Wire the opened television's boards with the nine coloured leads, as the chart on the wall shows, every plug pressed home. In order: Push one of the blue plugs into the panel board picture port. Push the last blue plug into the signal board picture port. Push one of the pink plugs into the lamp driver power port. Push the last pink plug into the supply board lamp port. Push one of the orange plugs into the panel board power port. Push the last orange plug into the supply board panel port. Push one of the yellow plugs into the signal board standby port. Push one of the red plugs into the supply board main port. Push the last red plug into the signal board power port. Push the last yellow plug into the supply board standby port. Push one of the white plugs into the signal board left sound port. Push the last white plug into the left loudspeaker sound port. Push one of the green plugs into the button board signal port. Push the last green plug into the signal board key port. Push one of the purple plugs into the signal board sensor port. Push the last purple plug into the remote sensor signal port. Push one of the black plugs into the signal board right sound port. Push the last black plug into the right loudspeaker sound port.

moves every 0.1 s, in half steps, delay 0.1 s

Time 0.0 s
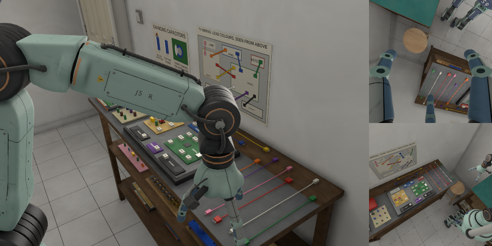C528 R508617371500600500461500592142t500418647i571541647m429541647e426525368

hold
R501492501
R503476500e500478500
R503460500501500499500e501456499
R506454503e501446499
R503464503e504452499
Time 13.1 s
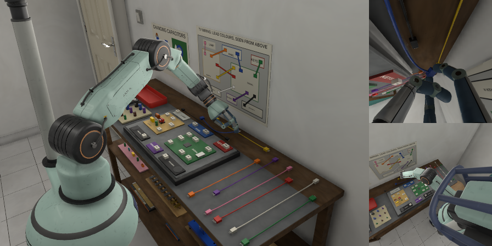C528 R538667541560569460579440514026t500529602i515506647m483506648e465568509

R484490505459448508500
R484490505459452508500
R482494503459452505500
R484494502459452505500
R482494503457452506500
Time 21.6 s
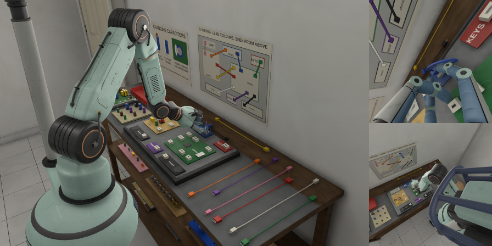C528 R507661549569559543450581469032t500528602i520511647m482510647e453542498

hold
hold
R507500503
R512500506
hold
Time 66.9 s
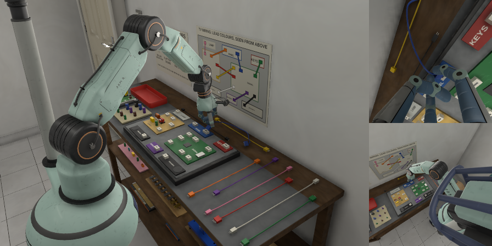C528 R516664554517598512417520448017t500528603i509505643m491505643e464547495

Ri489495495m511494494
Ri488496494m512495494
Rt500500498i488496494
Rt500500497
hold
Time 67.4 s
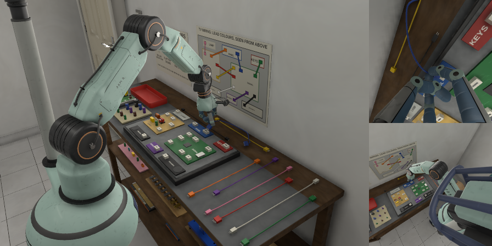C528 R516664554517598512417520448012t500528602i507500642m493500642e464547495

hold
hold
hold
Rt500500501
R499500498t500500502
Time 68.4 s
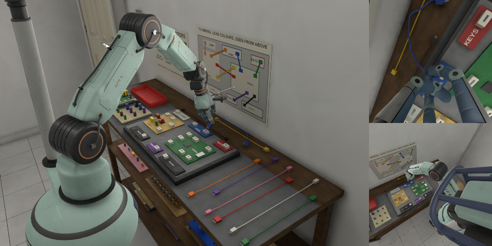C528 R515661553527596504417525449012t500528601i507499642m493499642e460545496

R492492496486510456500
R492494496490508455500
R491496494496504454500t500500501
R491498491503498453500
R491496491509494454500t500500502
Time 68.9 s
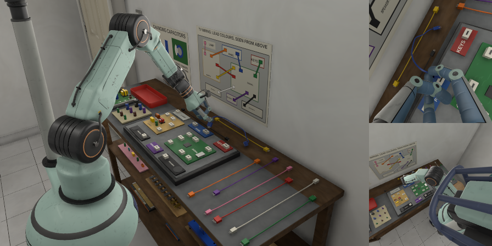C528 R514658551562578490428551452012t500528600i507499642m494499642e451546503

R492496489515490459500t500500502
R492498489521486465500
R492500489530482473500t500500498
R492502486536480481500
R494504485540480491500
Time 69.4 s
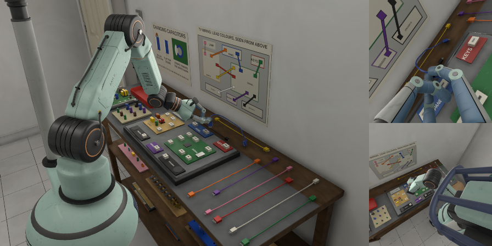C528 R513657549585552510456579458012t500528602i507499642m494499642e447547506

R492506486542480499500
R493510487535486504500
R495510494524490505500t500500501
R499508498512494503500
R500502500504498502500t500500502
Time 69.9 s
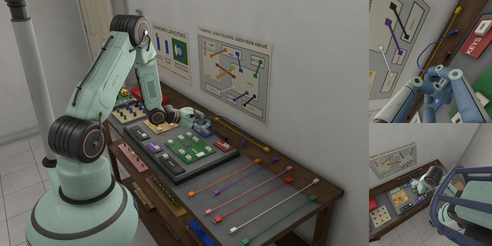C528 R511659546582543538462590480012t500528600i507498642m494499642e452547503

Rt500500502
hold
R502500499500502500500t500500498
R501500502500514500500
R499500506500526500500
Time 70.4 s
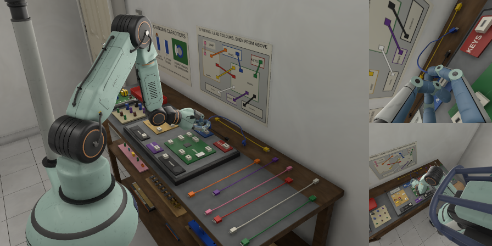C528 R511659546581543539461590482012t500528602i507498642m494499642e453547503

R497500507499532498500
R498500504499532498500
R498500504500532500500t500500501
R499502506500532500500
R501500504500532500500t500500502
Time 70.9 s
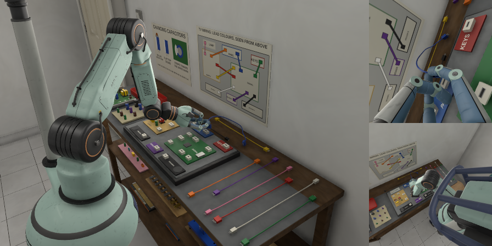C528 R511659547589543515458590493012t500528600i507498642m494499642e447550509

R501498504500530500500t500500502
R500500503498518501500
Rt500500499
R499500498500502500500t500499497m510499494
hold
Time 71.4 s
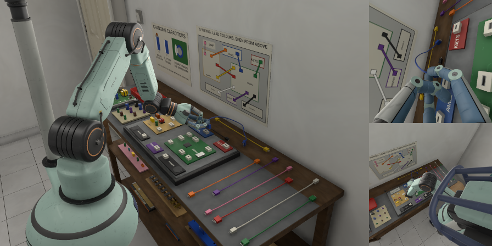C528 R511659547590543496457590501011t500528602i506498641m495498641e444554512

Rt500500499
hold
hold
Rt500500501
Rt500500502
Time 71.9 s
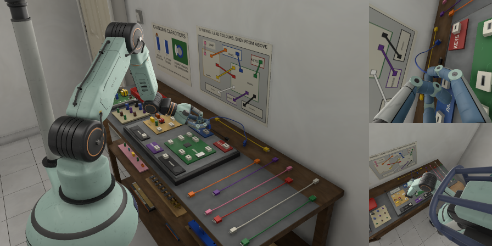C528 R511659547590543496457590501011t500528600i506498641m495498641e444554512

hold
R502494503504500502500
R507480510512498503500t500500498
R511472515523498508500
R511476522535498514500
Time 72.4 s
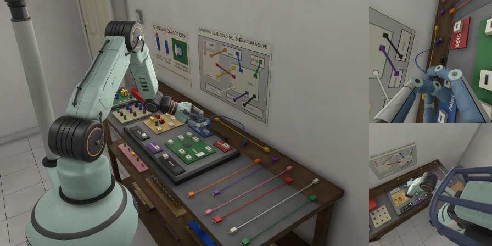C528 R511658548590544497456590503011t500528602i506498641m495498641e444552511

R511482529542496521500
R511488532544496527500
R508494531544498530500t500500501
R508498531543498533500
R507500530540500535500t500500502
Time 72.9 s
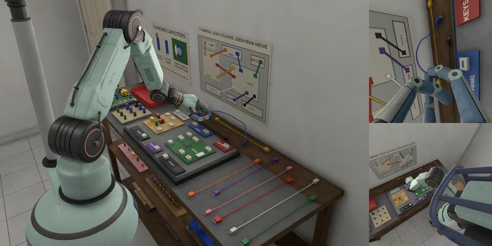C528 R514653556579558520439571535011t500528599i506498641m495498641e447542502

R508500529538502539500t500500502
R510502530535504541500
R509504533531506542500t500500498
R508506531527508544500
R508506529524510547500
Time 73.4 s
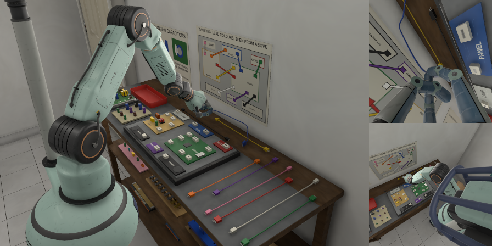C528 R515654566556573540422529556010t500528601i506498641m495499641e454539495

R508508529521512546500
R508508531520514548500
R509510533518512549500t500500501
R509512533516512550500
R507520534510510552500t500500502
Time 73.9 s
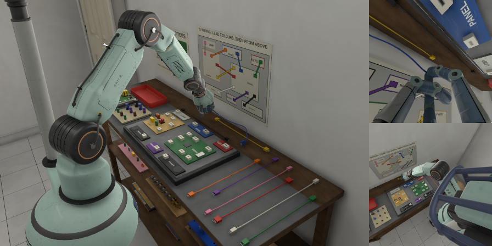C528 R516657574527582551428482567010t500528599i506498641m495499641e462544494

R505526538506508553500t500500502
R505534538498506551500
R502544540486504549500t500500498
R501556532482504540500
R498568518483504527500
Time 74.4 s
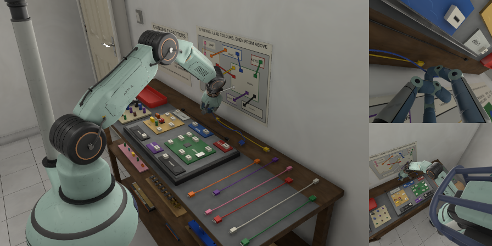C528 R516665584490586549450453573010t500528601i506498641m495499641e474563499

R499564508489502515500i490500494
R498544504496500508500
R501522502500500503500t500500501
R500514500
R500508500t500500502
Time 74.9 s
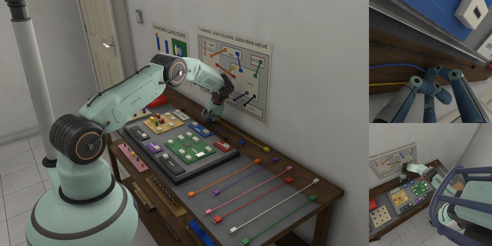C528 R516679586478588541459453578011t500528599i506498641m495499641e478582504

R500504500t500500502
hold
Rt500500498
hold
Ri501506504m499505504
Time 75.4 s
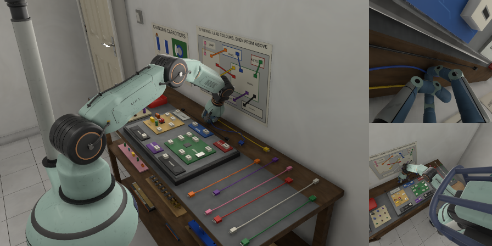C528 R516680586478588542459453578011t500528602i506498641m495499641e478582504

Ri507510503m493508503
hold
Rt500500501i506507501m493504501
Ri509506501m491505501
Rt500500502i510506502m491505502
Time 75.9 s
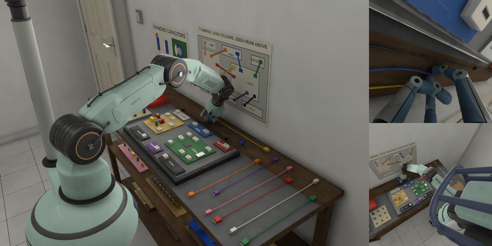C528 R516680586478588542459453578019t500528599i511506644m490506644e478582504

Rt500500502i510506502m491506502
Ri511506502m490506502
Rt500500498i509505501m490506501
Rm491505500
Rm495503500
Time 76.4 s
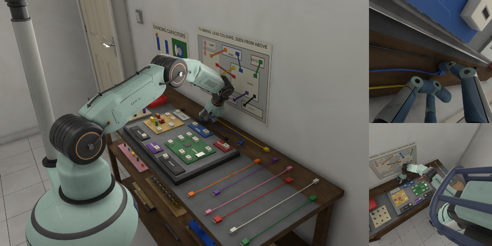C528 R516680586478588542459453578041t500528602i526515646m476514647e478582504

hold
hold
R498484501t500500501
R498468501
R500460500t500500502
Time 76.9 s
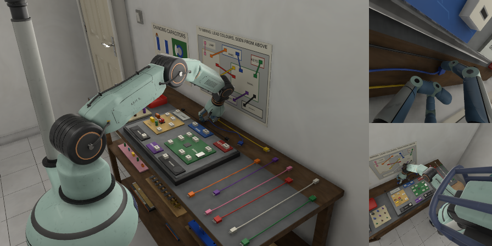C528 R516679586478588542459453578047t500528600i529517646m471517646e478581504

R500462497t500500502
R502462499
R500464500t500500501
R498478501
R498494501
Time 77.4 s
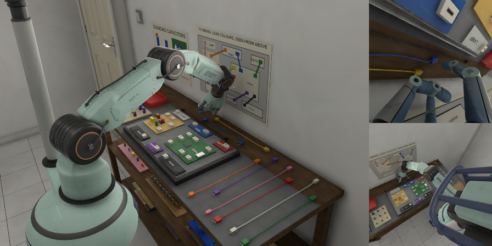C528 R516668586478588542459453578047t500528602i529517646m471517646e477574503

hold
hold
Rt500497510
Rt500487523
Rt500486523
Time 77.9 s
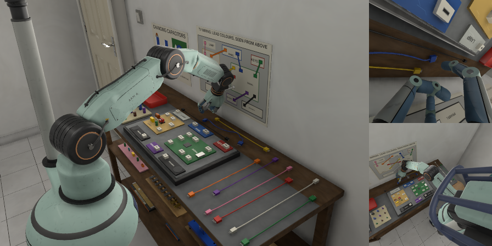C528 R516667586478588542459453578047t500527607i529517646m471517646e476574503

Rt500486517
Rt500485513
Rt500484512
Rt500485509
Rt500490502
